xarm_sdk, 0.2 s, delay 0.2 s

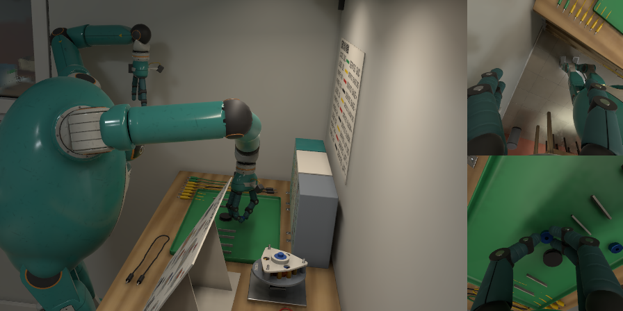R 490 -91 37, 0 -1 -100, -95 -32 0, 12, tips 0 -15 144, 12 14 146, -12 15 146. L 253 375 299, 0 0 -100, 0 -100 0, 126, tips 0 75 145, 12 -74 147, -12 -74 147. Base. Camera -51 -1385 691, 34 89 -31, 94 -34 7
right.set_servo_cartesian([490.4, -90.5, 37.4, -179.9, -0.4, -71.0])
right.set_gripper_position(83)
right.move_thumb(0.0, -15.0, 144.5)
right.move_index(11.5, 13.9, 146.1)
right.move_middle(-11.5, 15.1, 146.1)
left.set_servo_cartesian([253.0, 375.5, 299.1, -179.8, -0.2, 0.0])
left.set_gripper_position(850)
left.move_thumb(0.0, 75.1, 145.4)
left.move_index(11.5, -74.0, 146.6)
left.move_middle(-11.5, -74.0, 146.6)
base.move(0.0, 0.0, 0.0)

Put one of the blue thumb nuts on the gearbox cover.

right.set_servo_cartesian([481.6, -148.9, 93.5, -180.0, 0.0, -39.4])
right.set_gripper_position(0)
right.move_thumb(0.0, -6.0, 140.9)
right.move_index(11.5, 6.9, 143.2)
right.move_middle(-11.5, 7.2, 143.1)
left.set_servo_cartesian([252.6, 375.6, 298.6, -179.9, -0.1, 0.0])
base.move(-0.1, -0.1, 0.0)
